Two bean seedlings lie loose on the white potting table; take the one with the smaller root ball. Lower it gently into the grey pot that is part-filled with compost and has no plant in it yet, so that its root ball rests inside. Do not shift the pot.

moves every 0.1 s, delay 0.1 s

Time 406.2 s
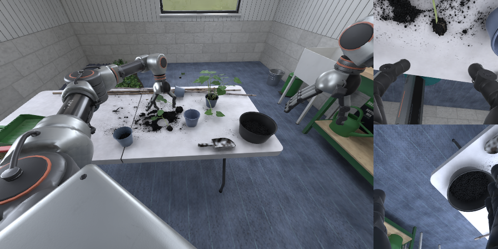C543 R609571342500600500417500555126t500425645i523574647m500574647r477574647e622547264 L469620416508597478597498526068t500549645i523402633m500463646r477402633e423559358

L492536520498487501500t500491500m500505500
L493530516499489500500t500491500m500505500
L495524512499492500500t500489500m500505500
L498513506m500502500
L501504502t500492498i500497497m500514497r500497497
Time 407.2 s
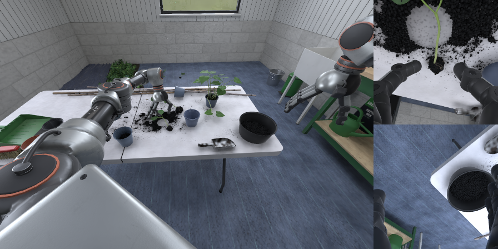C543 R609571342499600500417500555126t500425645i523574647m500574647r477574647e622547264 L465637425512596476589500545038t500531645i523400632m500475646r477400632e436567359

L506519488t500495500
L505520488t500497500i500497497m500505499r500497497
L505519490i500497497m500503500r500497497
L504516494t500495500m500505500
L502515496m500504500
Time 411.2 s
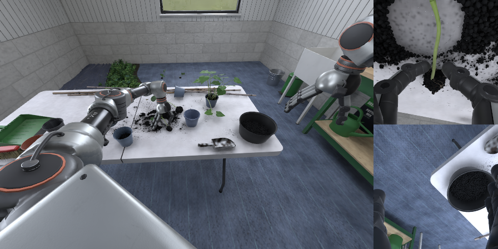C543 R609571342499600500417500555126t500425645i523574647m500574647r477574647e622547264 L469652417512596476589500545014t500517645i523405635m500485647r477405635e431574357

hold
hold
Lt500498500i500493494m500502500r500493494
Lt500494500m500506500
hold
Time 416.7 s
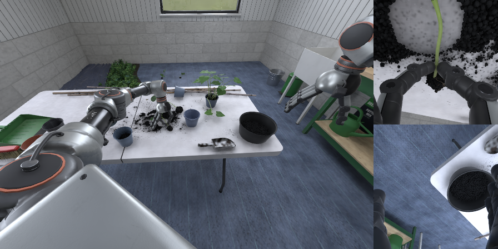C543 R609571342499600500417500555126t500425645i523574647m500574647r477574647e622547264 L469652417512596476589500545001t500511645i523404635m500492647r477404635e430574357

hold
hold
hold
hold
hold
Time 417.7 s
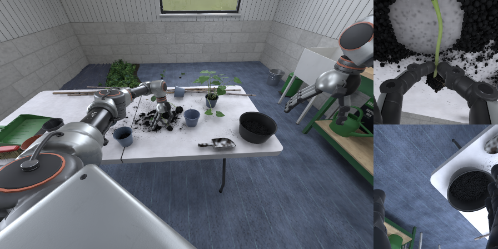C543 R609571342499600500417500555126t500425645i523574647m500574647r477574647e622547264 L469652417512596476589500545001t500511645i523404635m500492647r477404635e430574357

hold
hold
hold
hold
hold
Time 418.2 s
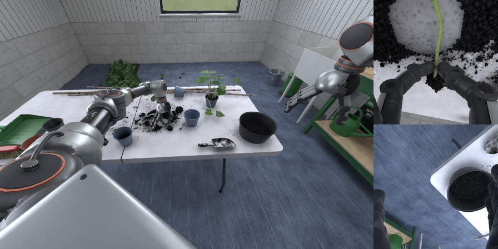C543 R609571342499600500417500555126t500425645i523574647m500574647r477574647e622547264 L469652417512596476589500545001t500511645i523404635m500492647r477404635e430574357

hold
hold
hold
hold
hold
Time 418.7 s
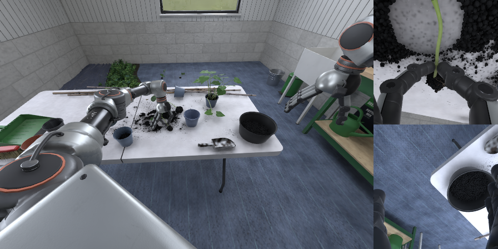C543 R609571342499600500417500555126t500425645i523574647m500574647r477574647e622547264 L469652417512596476589500545001t500511645i523404635m500492647r477404635e430574357

hold
hold
hold
hold
hold
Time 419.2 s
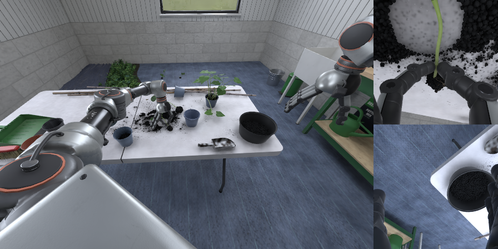C543 R609571342499600500417500555126t500425645i523574647m500574647r477574647e622547264 L469652417512596476589500545001t500511645i523404635m500492647r477404635e430574357

hold
hold
hold
hold
hold
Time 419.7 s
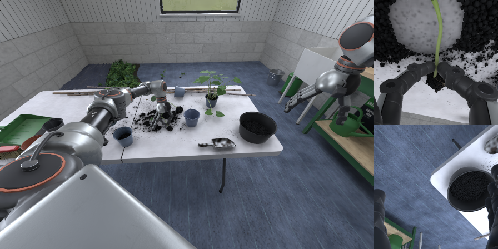C543 R609571342499600500417500555126t500425645i523574647m500574647r477574647e622547264 L469652417512596476589500545001t500511645i523404635m500492647r477404635e430574357

hold
hold
hold
hold
hold
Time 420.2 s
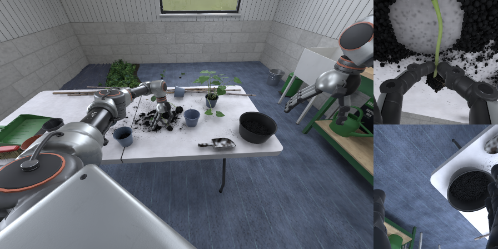C543 R609571342499600500417500555126t500425645i523574647m500574647r477574647e622547264 L469652417512596476589500545001t500511645i523404635m500492647r477404635e430574357

Lt500497499m500504499
Lt500499500m500501500
Lt500501500m500499500
hold
Lt500502500m500498500
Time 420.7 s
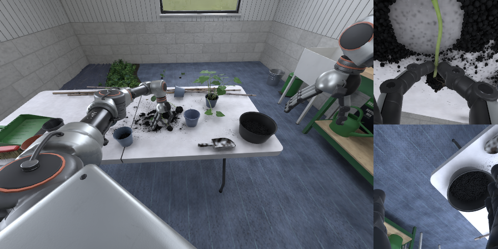C543 R609571342499600500417500555126t500425645i523574647m500574647r477574647e622547264 L469652417512596476589500545003t500511645i523404635m500491647r477404635e430574357

Lt500503500m500498500
Lt500505500i500499499m500495500r500499499
Lt500504500i500496497r500496497
Li500495496r500495496
Li500496497r500496497
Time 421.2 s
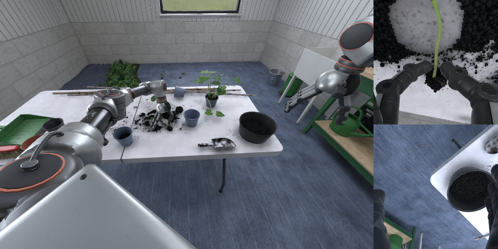C543 R609571342499600500417500555126t500425645i523574647m500574647r477574647e622547264 L469652417512596476589500545012t500516645i523404635m500486647r477404635e430574357

Li500496496r500496496
L499501500i500497497r500497497
L499502500t500497500i500497497m500504500r500497497
Lt500495500m500506500
Lt500495500m500506500
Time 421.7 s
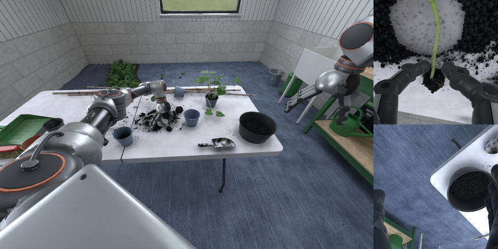C543 R609571342499600500417500555126t500425645i523574647m500574647r477574647e622547264 L469652417512596476589500545011t500516645i523398630m500487647r477398630e430574357

Lt500495500m500507499
Lt500495500m500506499
Lt500498499m500503498
Lt500497498i500503503m500506497r500503503
Li500505504r500505504
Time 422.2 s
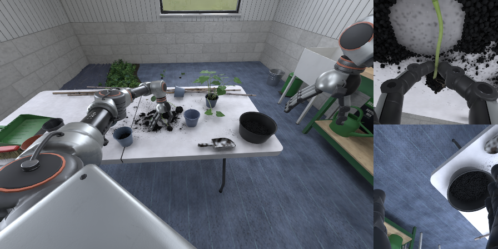C543 R609571342499600500417500555126t500425645i523574647m500574647r477574647e622547264 L469652417512596476589500545002t500512645i523398629m500491647r477398629e430574357

Lt500496499i500506505m500507498r500506505
Lt500496499i500506505r500506505
Li500506504r500506504
hold
hold
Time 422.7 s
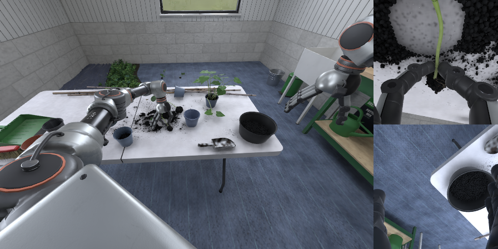C543 R609571342499600500417500555126t500425645i523574647m500574647r477574647e622547264 L469652417512596476589500545001t500512645i523407636m500492647r477407636e430574357

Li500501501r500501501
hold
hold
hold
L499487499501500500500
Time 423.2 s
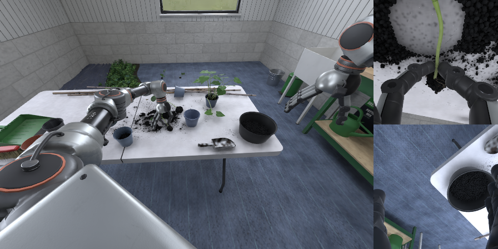C543 R609571342499600500417500555126t500425645i523574647m500574647r477574647e622547264 L469652417512596476589500545001t500512645i523408638m500492647r477408638e430574357

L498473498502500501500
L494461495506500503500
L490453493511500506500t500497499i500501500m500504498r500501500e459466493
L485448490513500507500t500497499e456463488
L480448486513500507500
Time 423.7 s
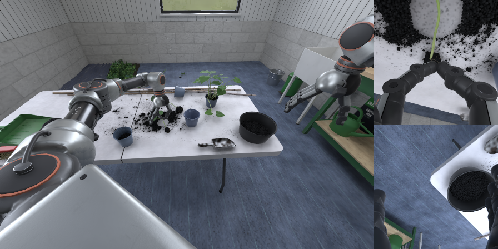C543 R609571342499600500417500555126t500425645i523574647m500574647r477574647e622548264 L465633415505599489589500545000t500510645i523409638m500495646r477409638e412559354

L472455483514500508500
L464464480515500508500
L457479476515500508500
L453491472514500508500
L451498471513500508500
